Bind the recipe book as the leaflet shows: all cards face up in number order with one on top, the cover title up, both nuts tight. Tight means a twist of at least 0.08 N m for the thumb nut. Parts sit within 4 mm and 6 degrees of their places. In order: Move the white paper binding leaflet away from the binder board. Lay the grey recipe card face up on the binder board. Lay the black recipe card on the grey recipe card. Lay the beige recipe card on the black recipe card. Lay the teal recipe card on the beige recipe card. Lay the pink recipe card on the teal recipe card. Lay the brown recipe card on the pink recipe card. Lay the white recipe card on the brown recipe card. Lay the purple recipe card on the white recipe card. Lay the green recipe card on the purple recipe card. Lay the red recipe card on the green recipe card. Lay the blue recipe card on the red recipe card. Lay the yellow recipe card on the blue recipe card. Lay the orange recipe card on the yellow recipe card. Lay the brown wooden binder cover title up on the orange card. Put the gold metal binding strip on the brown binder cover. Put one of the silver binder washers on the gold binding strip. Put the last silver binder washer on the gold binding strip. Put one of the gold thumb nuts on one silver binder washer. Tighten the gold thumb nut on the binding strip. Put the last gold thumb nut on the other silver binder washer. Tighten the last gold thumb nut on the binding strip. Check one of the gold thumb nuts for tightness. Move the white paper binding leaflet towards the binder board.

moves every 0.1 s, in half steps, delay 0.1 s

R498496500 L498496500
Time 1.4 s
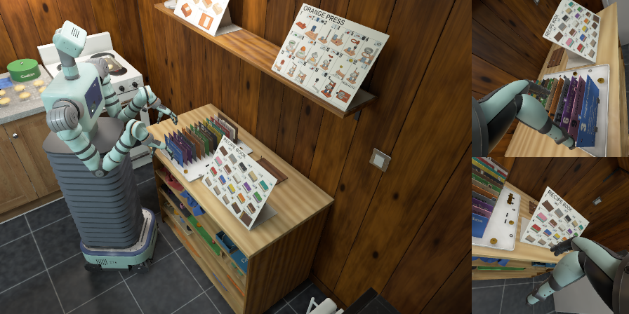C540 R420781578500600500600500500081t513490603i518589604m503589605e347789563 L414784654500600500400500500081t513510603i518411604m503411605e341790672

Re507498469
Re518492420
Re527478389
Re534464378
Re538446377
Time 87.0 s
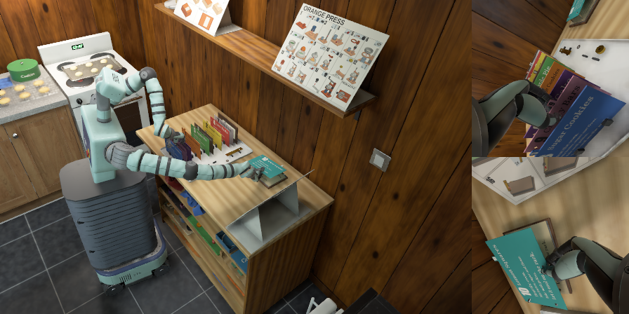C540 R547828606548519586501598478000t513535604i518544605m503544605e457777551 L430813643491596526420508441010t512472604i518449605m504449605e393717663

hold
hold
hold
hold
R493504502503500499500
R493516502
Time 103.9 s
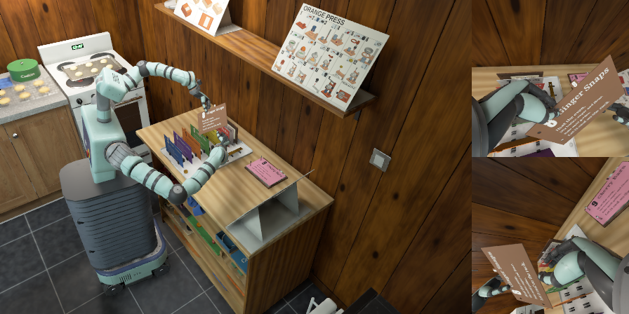C540 R490777623457480588565561546018t513524604i517555605m503555605e446781516 L470766659522560423440446441000t513465604i519456605m503456605e376730708

Lt503474486i497519490m501510494
hold
R492496504
R484496514502502501500
R479492524505506504500t500501500i500499500m500499500
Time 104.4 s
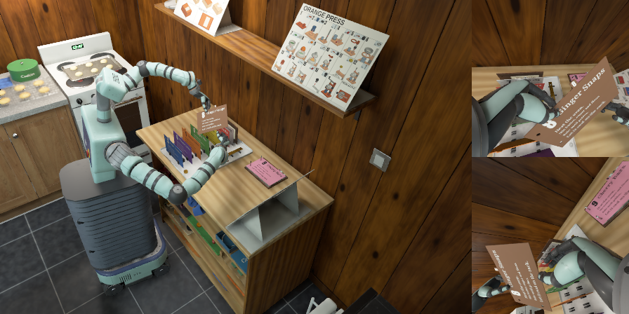C540 R489777624457480588565561546018t513524604i517555605m503555605e446781516 L470766659522560423440446441000t513465604i518456605m501457604e376730708

R473490533504506506500t501508498i500495499m500497499 Lm503510494
R473490533t500502500i500498500m500498500
R482492525500502500500t500506499i500496499m500498499
R491494514t501511496i500492497m500496498
Rt500501501i500496500m500496500
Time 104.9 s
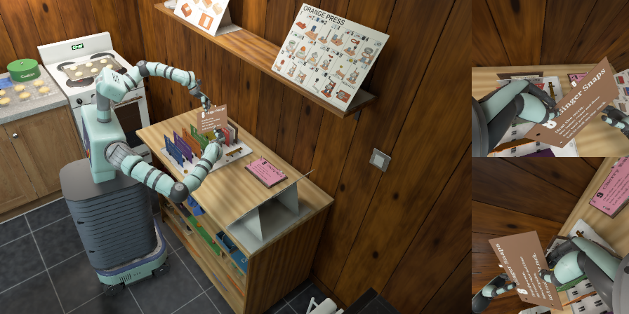C540 R484775631461476589565561545012t513528604i517552605m503553605e448779518 L470766660522560423440446441000t513465604i518456605m502457604e376730708

R496496501t499500501
Rt499492503i500505502m500498502
Rm500496501 Lt501486494i499510495m502505497
R497496501i500504500m500495500 Lt499500500i500501500m500501500
Rt500498500m500494500 Lt500501500i500499500m500499500
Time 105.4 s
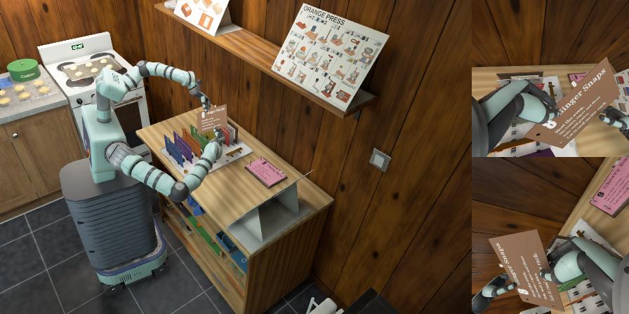C540 R484775631462476589565561545009t513528605i517551605m503548606e448779518 L470766659522560423440446441000t513465604i518456605m502457604e376730708

Rt501509498i500495499m500498499 Lt500501500i500498500m499498500
Rt502520493i500487496m500496497 Lt500501499i500498499m499498499
Rt503528487i499481493m501494495 Lt500502500i500497500m499497500
Rt503524488i499484493m501492495 Lt500505500i500495500m500495500
Rm501491495 Lm502495501
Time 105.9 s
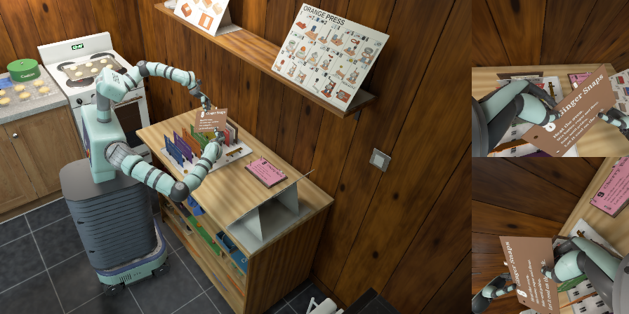C540 R484775632462476589565561545000t514535603i518546604m503544604e448779518 L470766660522560423440446441002t513468604i518453605m501454604e376730708

hold
hold
R499498497t502521489i501485493 L496494505
R501500492 L494490511
R511506483499504504500e498498495 L494488521502500501500
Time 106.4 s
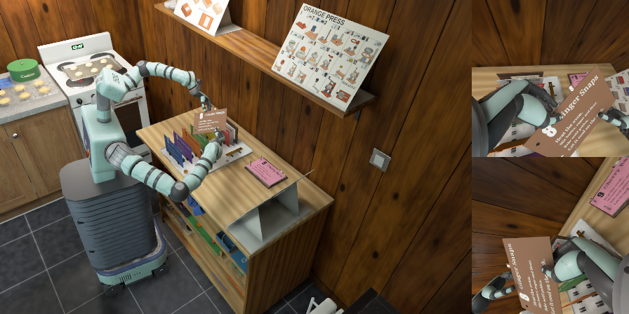C540 R484775631462476589565561545000t514536603i515545604m505543604e448779518 L470765660522560423440446441011t513472604i518449605m503449605e376730709

R527514472497510509500 L496486535508502501500
R546522461495518515500 L502492552518506498500i499501500
R561532454490524522500 L512504568529508496500
R576540453487530529500 L522520580540510495500
R585544454486536533500t500521489i502485492m499494497 L530536587551514495500
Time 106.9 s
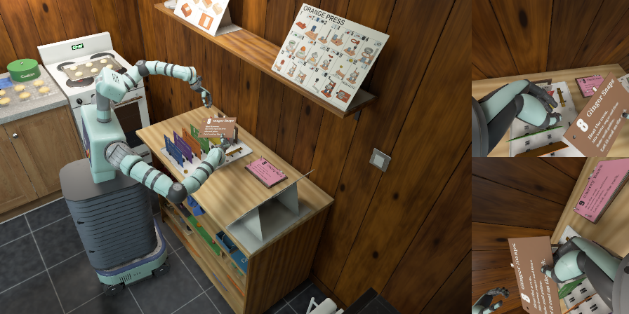C540 R495781623476477594562571533000t514536603i514545604m505542603e446776514 L471765672520570431437455436011t513472604i518449605m503449605e375730710

R592546452483540534500 L537548592557516495500
R594546453483542536500 L539552593560516494500e533522480
R594544453483542536500i498488494 L535556585558514493500
R592542452483542536500 L528560574549512494500
R588544457483540536500 L521568559538510495500
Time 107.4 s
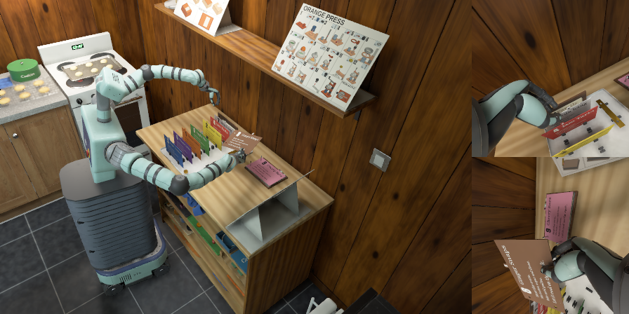C540 R522795610517490598541591503000t514535603i519544604m502543604e450766517 L481779698516594471426492433011t513472604i517450605m503449605e381736706

R585546465483538534500i501486493 L515574542529506496500
R572548477485534529500 L509576522518504498500
R553552494488526521500i502485492 L501570509507502498500
R533552508491518512500 L496554501
R514546520494510506500 L494536498
